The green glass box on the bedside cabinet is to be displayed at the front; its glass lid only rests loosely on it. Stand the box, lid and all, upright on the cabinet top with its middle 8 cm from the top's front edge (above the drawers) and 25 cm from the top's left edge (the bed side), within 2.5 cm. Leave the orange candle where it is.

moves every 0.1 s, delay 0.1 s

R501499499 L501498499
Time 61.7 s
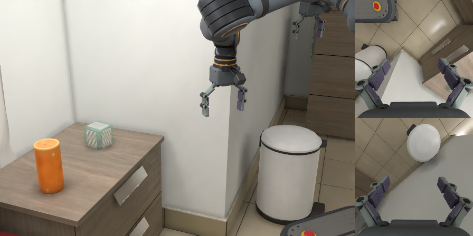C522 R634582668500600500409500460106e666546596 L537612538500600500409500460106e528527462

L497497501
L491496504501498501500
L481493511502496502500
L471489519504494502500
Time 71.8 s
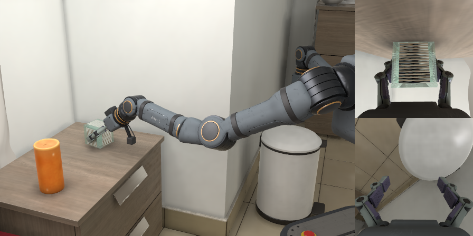C522 R634655668500600500409500459106e666619596 L432653591436564541446500416072e532618516

L501479499
L501488500
hold
hold
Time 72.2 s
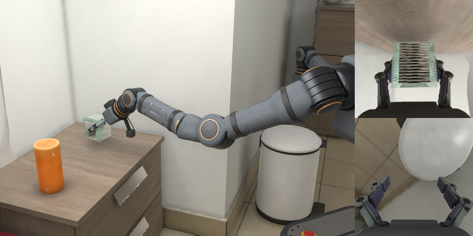C522 R634655668500600500409500459106e666619596 L432647590436564541446500416072e531617515

hold
hold
hold
L502496500
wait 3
L502496494500499501500
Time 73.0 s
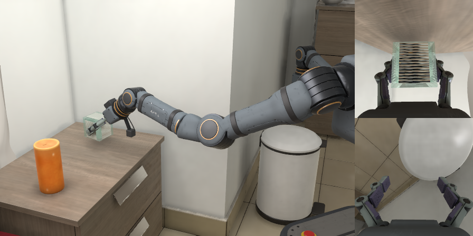C522 R634655668500600500409500459106e666619596 L432647591435564541446500416072e531617515

L503496488500497501500
L506495476500495500500
L508496466500492500500
L510496453500490500500
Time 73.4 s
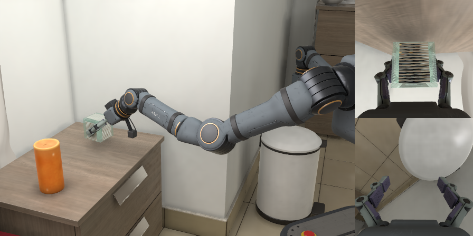C522 R634655668500600500409500459106e666619596 L433646586434564539450500414072e531619511

L511497445500487500500
L512497440500486500500
L513497439500485500500
L513499438500483500500
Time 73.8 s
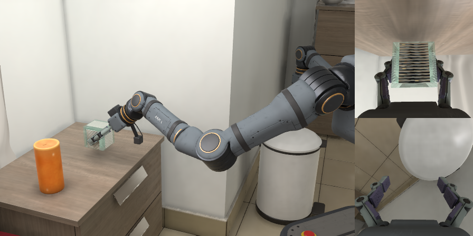C522 R634655668500600500409500459106e666618596 L437646567428563529463500407072e529620491

L512503439500482499500
L511509446500481499500
L510515454499482499500
L508518467499485499500
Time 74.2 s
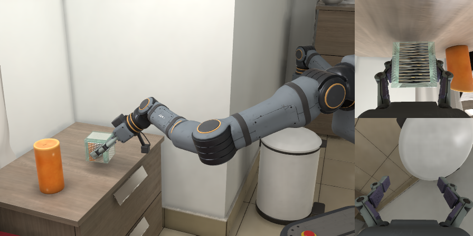C522 R634655668500600500409500460106e666618596 L441648548424563513484501401072e526604471

L505518477499490499500
L503515487
L502511492500498500500
L501505496
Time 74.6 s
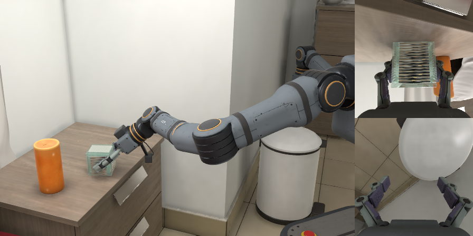C522 R634655668500600500409500459106e666618596 L443655541423564504495500400072e526603469

hold
hold
hold
L501498499
hold
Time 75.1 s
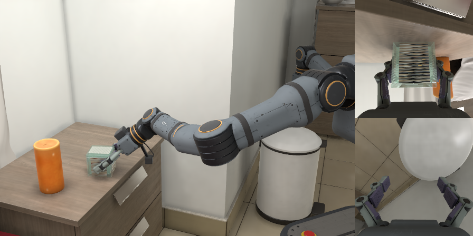C522 R634655668500600500409500459106e666618596 L443655540423564504495500400072e526604469

hold
hold
L501497499
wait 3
L501498499500500500535
hold
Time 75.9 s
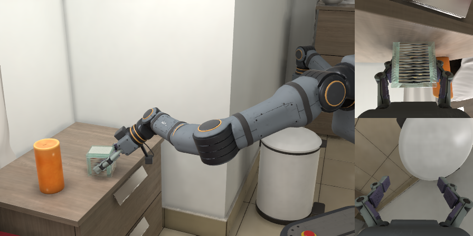C522 R634655668500600500409500459106e666618596 L443655540423564504495500400072e526603469

hold
hold
hold
hold
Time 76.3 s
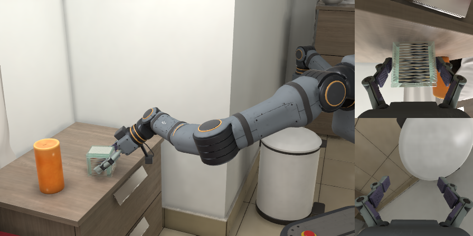C522 R634655668500600500409500460106e666618596 L443655540423564504495500400106e526603469

L501498499
L501495498500500498500
L501490498500500494500
L501479498500500489500
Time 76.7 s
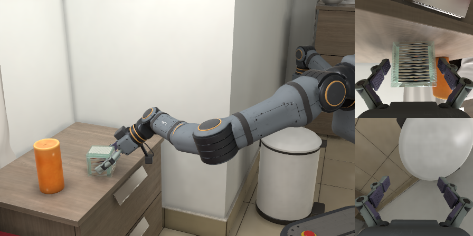C522 R634655668500600500409500460106e666618596 L443655540424565504495500400106e526603469

L502468498499500485500
L502460499499500482500
L503458498498499480500
L503461498499499478500
